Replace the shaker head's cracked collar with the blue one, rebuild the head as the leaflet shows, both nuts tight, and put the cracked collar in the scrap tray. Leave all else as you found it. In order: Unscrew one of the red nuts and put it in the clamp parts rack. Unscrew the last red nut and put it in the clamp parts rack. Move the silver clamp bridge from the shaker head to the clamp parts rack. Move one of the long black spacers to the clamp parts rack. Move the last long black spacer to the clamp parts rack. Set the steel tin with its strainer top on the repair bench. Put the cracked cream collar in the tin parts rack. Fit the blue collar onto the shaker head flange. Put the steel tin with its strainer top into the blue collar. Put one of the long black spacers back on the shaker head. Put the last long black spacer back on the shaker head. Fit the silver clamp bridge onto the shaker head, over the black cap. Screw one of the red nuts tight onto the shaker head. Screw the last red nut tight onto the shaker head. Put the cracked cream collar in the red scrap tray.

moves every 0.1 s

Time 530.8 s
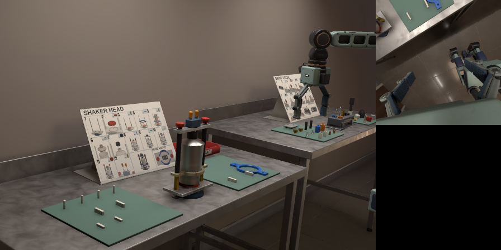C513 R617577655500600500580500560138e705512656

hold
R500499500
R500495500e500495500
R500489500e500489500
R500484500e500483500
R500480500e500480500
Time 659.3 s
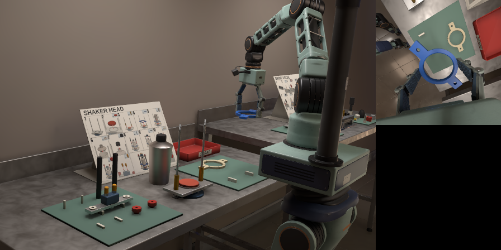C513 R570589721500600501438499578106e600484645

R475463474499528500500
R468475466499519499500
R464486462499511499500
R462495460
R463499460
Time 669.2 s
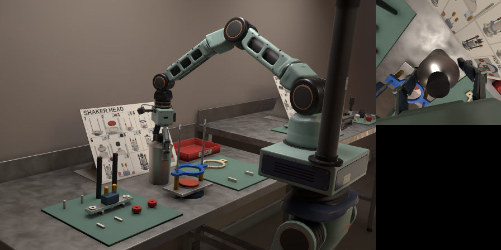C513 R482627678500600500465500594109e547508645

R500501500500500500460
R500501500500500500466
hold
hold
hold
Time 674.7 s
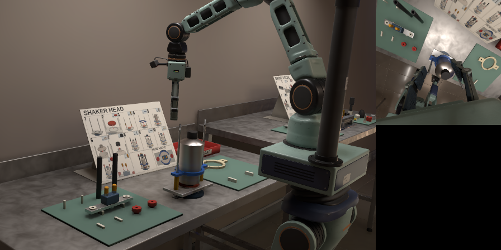C513 R491580650501600500502500600068e566472619

R447502489500529501460
R446504490501528501473
R447510490501526500500
R451517489500522500500
R454525488500518501500
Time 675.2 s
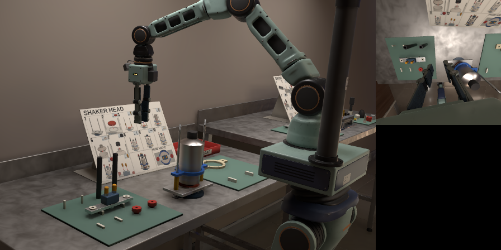C513 R463586643501600499548500588034e544485619

R459532489501515501500
R464537489501511501500
R468541489501508502500
R474545491501506502500
R482545494500505501500
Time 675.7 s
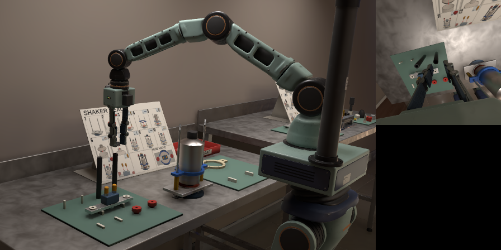C513 R446607637501600500563499578034e526504617

R491541498500502501500
R498532501
R501519501
R500509500500500501475
R500504500
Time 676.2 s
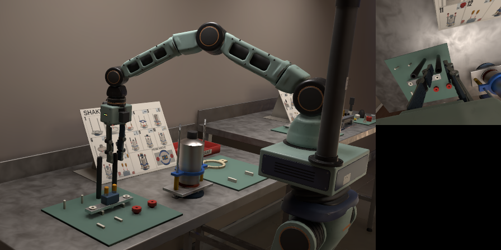C513 R445620637500600500564500577032e522513617

hold
hold
R500500500
hold
hold
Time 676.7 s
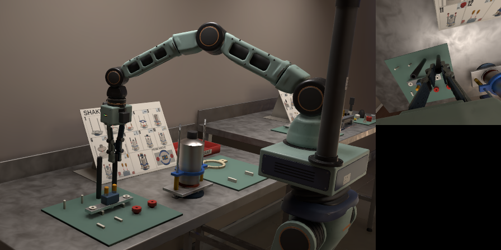C513 R445620637500600500564500577017e522513617

hold
R500490500
R500479500
R500463500e509483500
R502452501
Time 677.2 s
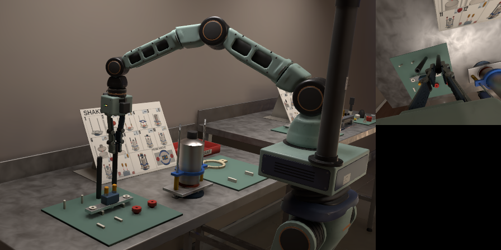C513 R445608637500600500564500577017e524508617

R507446504
R513449507
R519451511
R524454513
R525454514
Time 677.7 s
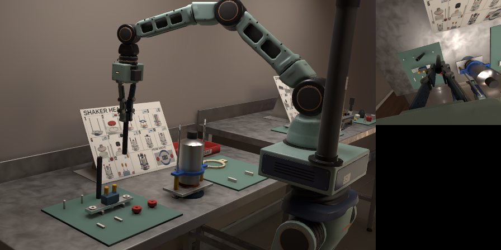C513 R454581642499600500564500577017e535493617

R526454514
R526454514
R526455514
R527457514
R530458514
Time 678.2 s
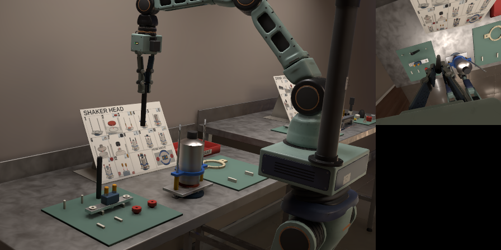C513 R467559649500600500564500577017e548480616

R536463515
R541470516
R546478516
R549486515
R551493514
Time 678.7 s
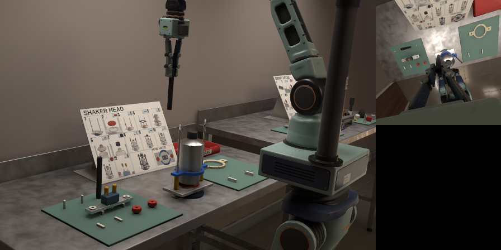C513 R492544659499600500564501577017e565469613

R552497514
R553499514
R551500513
R545500512
R537501510
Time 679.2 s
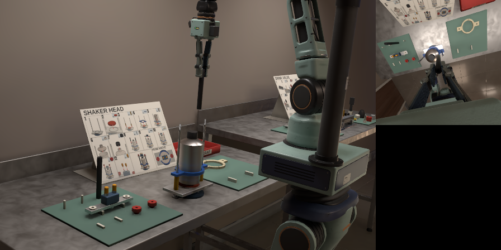C513 R519544667499600500564501577017e579462606

R523506506
R510510502
R502507501
hold
hold
hold
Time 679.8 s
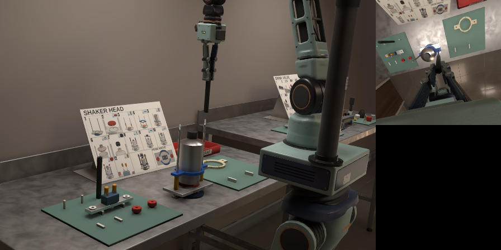C513 R523547668500600500564500577017e582462605

R500500500
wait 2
R500501500
R500503500
R500505500
R500505500
R500505500
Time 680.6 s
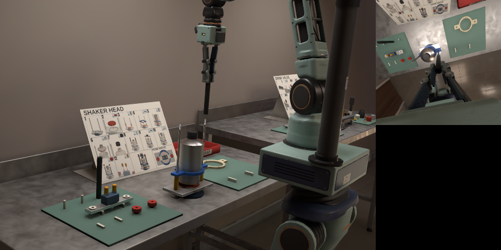C513 R523549668500600500564500577017e581462605

R501506500
R501506500
R500505500
R499505500
R500505500
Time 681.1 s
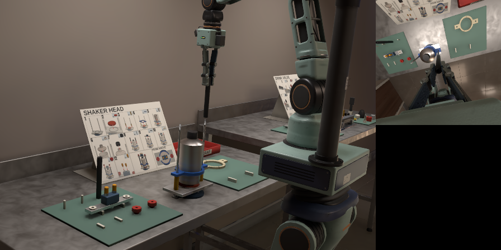C513 R523552668500600500564500577017e581462605

R500505500
R500505500
R500506499
R500506500
R500504500
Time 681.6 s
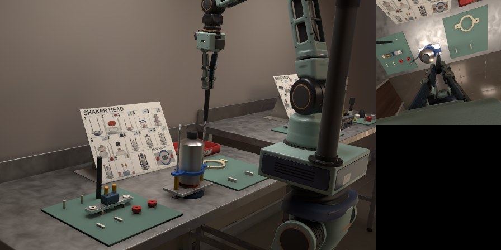C513 R523555668500600500564500577017e581462606

hold
hold
hold
R500509500
R500521500
R500534500
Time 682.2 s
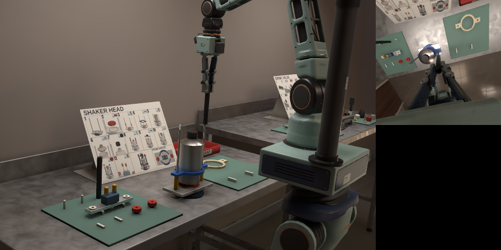C513 R523559668500600500564500577017e580463607

R499543500
R499549500e494508518
R500548500
R501548500
R500545500
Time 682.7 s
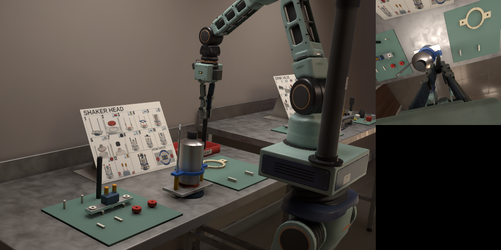C513 R523582668500600500564500577017e575467616

R500535500
R500524500
R500516499
R500509500
R501504500
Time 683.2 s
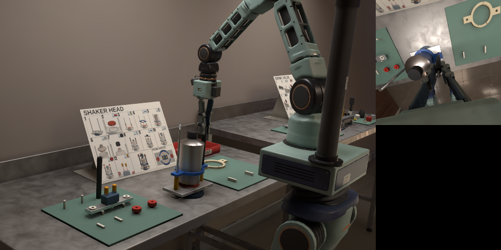C513 R523597668500600500564500577017e571471622

hold
hold
R500500500
R500500500500500500517
hold
hold
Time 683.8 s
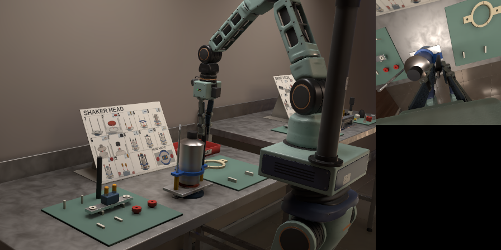C513 R523598668500600500564500577025e571471622

hold
R500498500
R500490500
R500480500
R500466500
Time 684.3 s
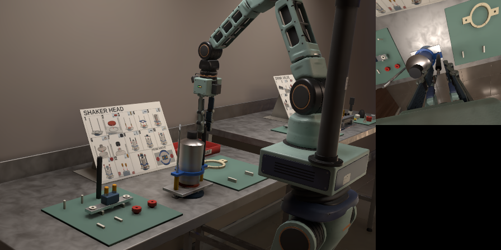C513 R523593668500600500564500577034e573470620

R498458500
R491465497
R480477493
R466491488
R454498484
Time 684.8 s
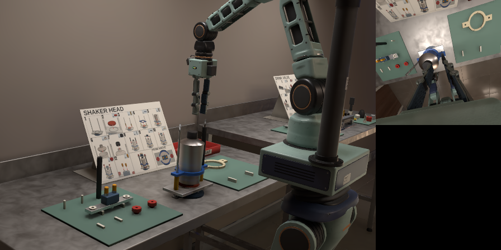C513 R515578665500600500564500577034e573467614

R448501482
R448501481
R449501482
R448501482
R449504481
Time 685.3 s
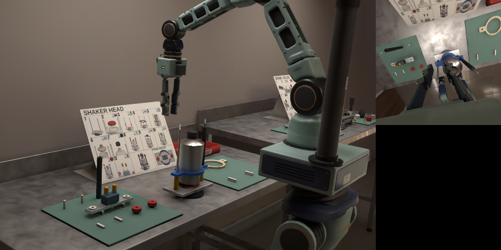C513 R487578655501600500564500577034e558474617

R449508480
R451513478
R454517477
R457521477
R458524476
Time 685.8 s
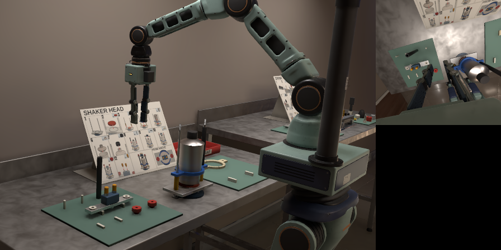C513 R464585643501600500564500577034e540487616

R460526476
R461527476
R460528476
R460530477
R466533480
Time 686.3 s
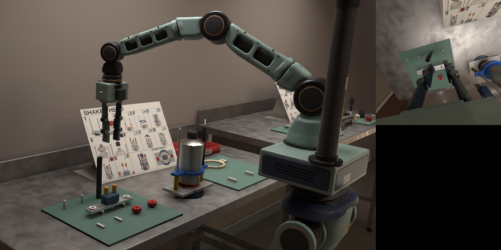C513 R440601628501600500564500577034e522506611

R475537485
R487537492
R496534498
R499522501
R500512501
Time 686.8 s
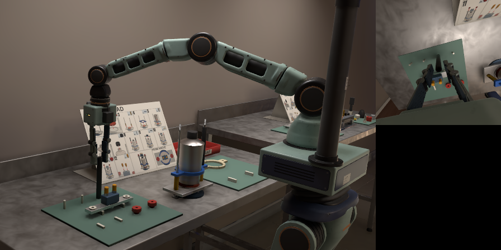C513 R434618623501600500564500577034e515521609

R500505500
hold
hold
R500500501500500500475
hold
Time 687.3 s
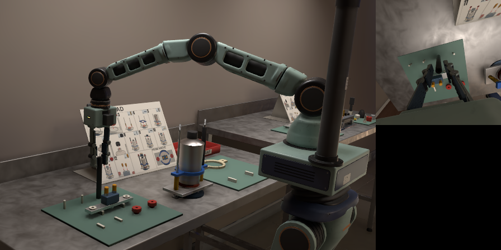C513 R433620623500600500564500577033e515521609

hold
hold
hold
hold
hold
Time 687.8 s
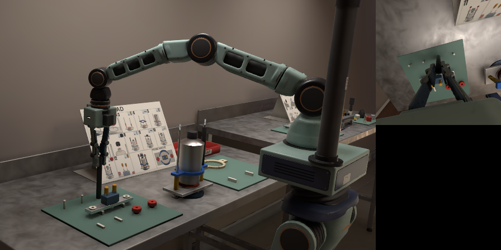C513 R433620623500600500564500577017e515521609

hold
R500491500
R500481500
R500466500
R501455500
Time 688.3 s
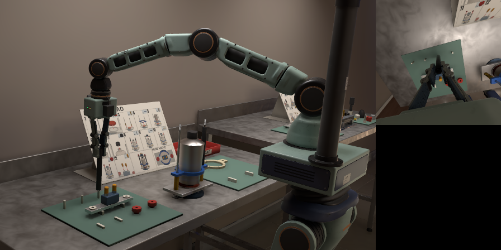C513 R433609623500600500564500577017e516517608

R507449501e512473502
R514451503
R522455506
R528458507
R531458507
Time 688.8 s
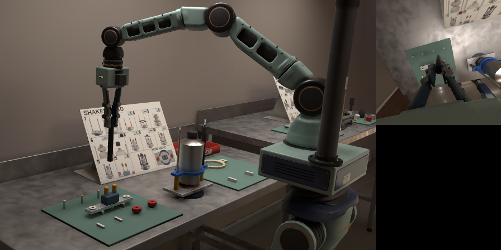C513 R444584626499600500564500577017e527498610

R532459507
R532459508
R532459508
R531460507
R532460508
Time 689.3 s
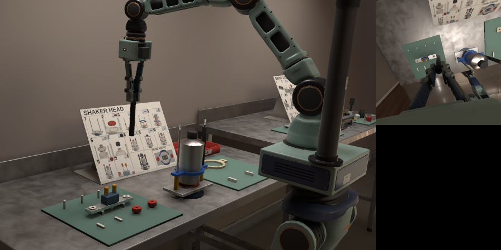C513 R459564630499600500564500577017e544480609

R532461508
R534461508
R539467509
R543475510
R547485511
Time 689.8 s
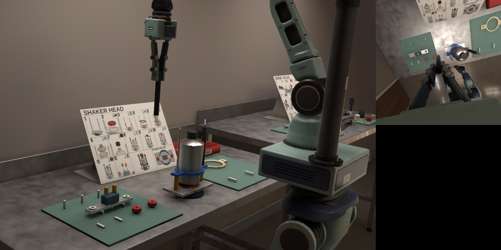C513 R479546636499600500564500577017e562468605

R549492511
R543498510
R533501508
R519506504
R508509502
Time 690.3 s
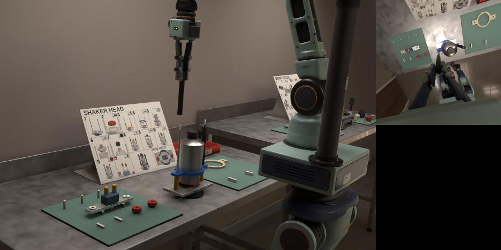C513 R499545641500600500564500577017e575462599

R502507501
R501503500
hold
hold
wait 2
R500502500
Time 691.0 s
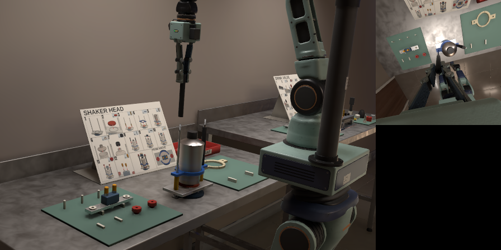C513 R500547641500600500564500577017e575462599

R501504500
R501506500
R500505500
R500505500
R500506500
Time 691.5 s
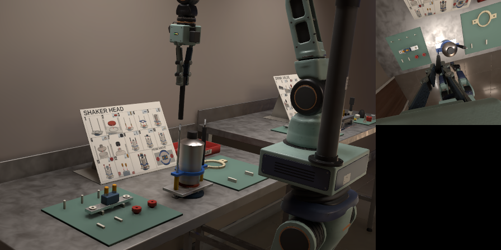C513 R500549641500600500564500577017e575462599

R500506500
R500505500
R500505500
R500505500
R500505500
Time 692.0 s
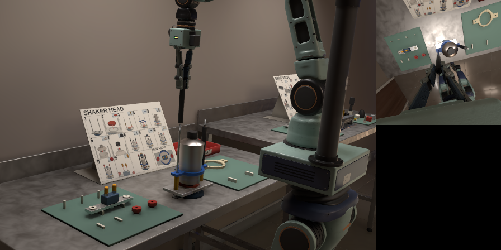C513 R500552641500600500564500577017e575462600

R500505500
R500505500
R500505500
R500503500
R500501500
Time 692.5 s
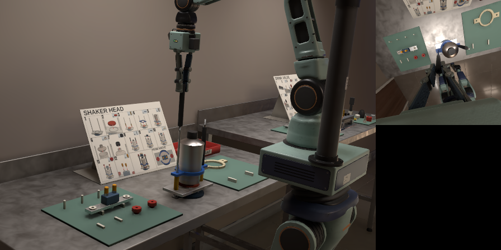C513 R500555641500600500564500577017e574462600

hold
hold
R500510500
R500521499
R500534500
R500543500
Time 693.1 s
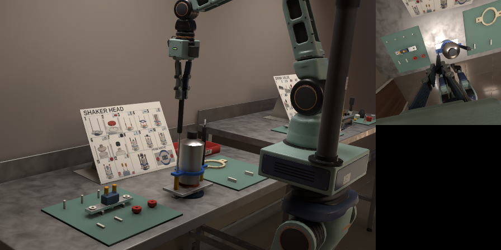C513 R500563641500600500564500577017e572463602

R500549500
R500548500
R500546500
R500544500
R500535500
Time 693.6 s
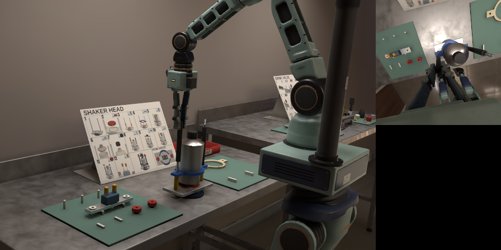C513 R500589641501600500564500577017e563468609

R501525500
R501516500
R500509500
hold
hold
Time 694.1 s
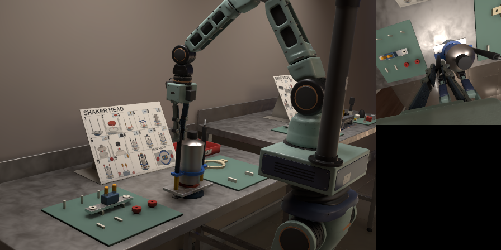C513 R500598641500600500564500577017e560471612

hold
R500500500500500500517
hold
hold
hold
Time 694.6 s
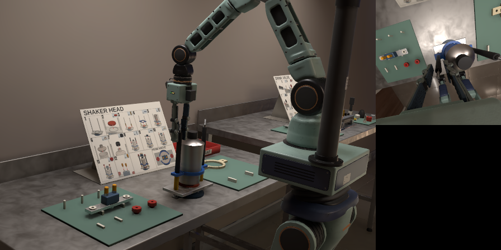C513 R500598641500600500564500577034e560471612

R500495500
R500486500
R500472500
R500459500
R496459497500500500540
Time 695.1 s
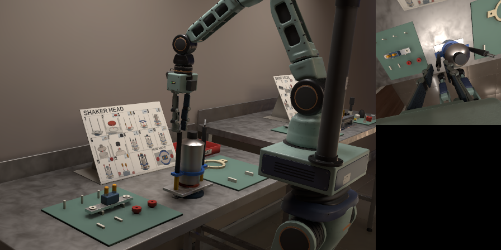C513 R500586641500600500564500577034e565467608

R489472491
R477487483
R465498474e484507501
R460506468e477511503
R457510467
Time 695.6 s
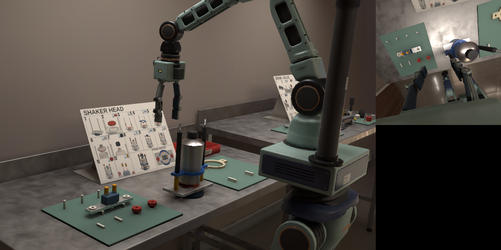C513 R486580629500600500564500577074e560469606

R459515469
R460522470
R461528473
R464532476
R466535477
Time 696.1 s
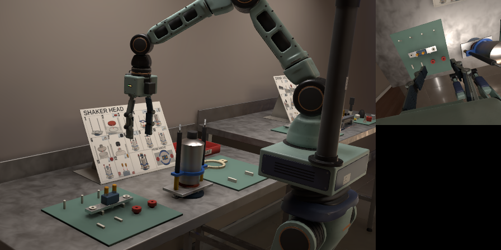C513 R466592613501600500564499577074e542480605

R466536477
R467537479
R468539479
R475541484
R485543491
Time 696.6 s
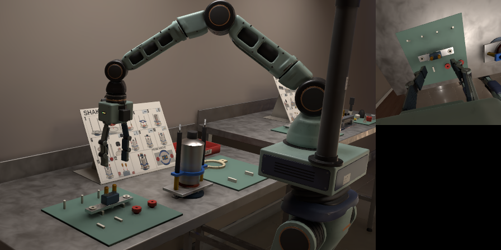C513 R449613601501600500564499577074e524498601

R494538497
R498525500
R500513500
R500505501
hold
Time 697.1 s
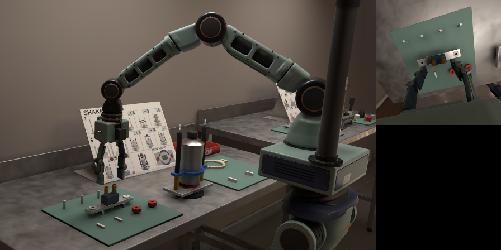C513 R447625600500600500564500577074e520505601

hold
hold
hold
R500506500
R500514501
